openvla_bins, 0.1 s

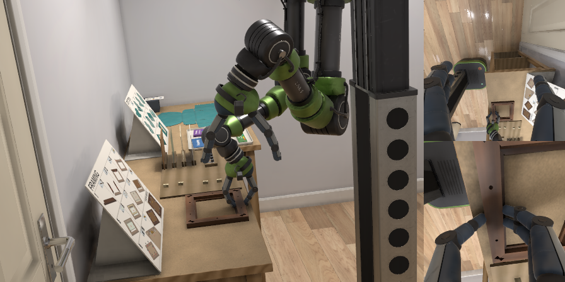R 90 195 1744, 3 96 28, -100 5 -6, 24, tips 0 -21 145, 12 20 147, -12 20 147. L 60 28 1118, 9 96 26, -99 6 10, 126, tips 0 75 145, 12 -74 147, -12 -74 147. Base. Camera 1502, -11 -95 -28

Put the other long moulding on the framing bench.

127 129 128 128 128 128 17 128 128 128 128 128 128 128 128 128 128 128 128 128 128 128 255 128 128 128 128 128 128 128 128 128 128 128 128
